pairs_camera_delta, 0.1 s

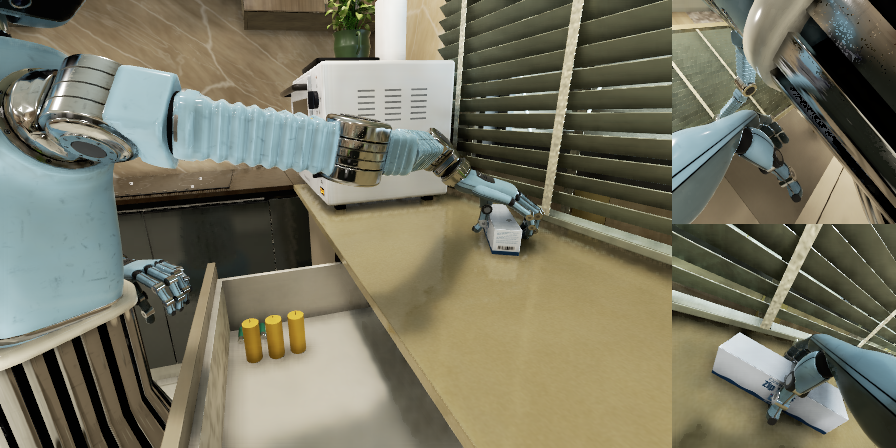R 370 8 772, 7 88 47, 96 6 -27, 77, tips 16 42 127, 25 135 127, 6 136 128, -11 135 122, -28 137 107. L -359 180 701, 45 89 8, -78 35 52, 81, tips 16 -40 127, 25 -138 127, 6 -138 127, -11 -139 122, -28 -141 106. Camera 482, -4 -95 -31

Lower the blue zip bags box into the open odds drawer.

R: position x=+0 y=+0 z=+0 grip=-6 thumb thumb_x=+0 thumb_y=-1 thumb_z=+0 index index_x=+0 index_y=-5 index_z=+0 middle middle_x=+0 middle_y=-5 middle_z=+0 ring ring_x=+0 ring_y=-5 ring_z=+0 little little_x=+0 little_y=-4 little_z=+0 | L: position x=+0 y=+0 z=+0 grip=-1 thumb thumb_x=+0 thumb_y=+1 thumb_z=+0 index index_x=+0 index_y=-1 index_z=+0 middle middle_x=+0 middle_y=+1 middle_z=+0 ring ring_x=+0 ring_y=+0 ring_z=+0
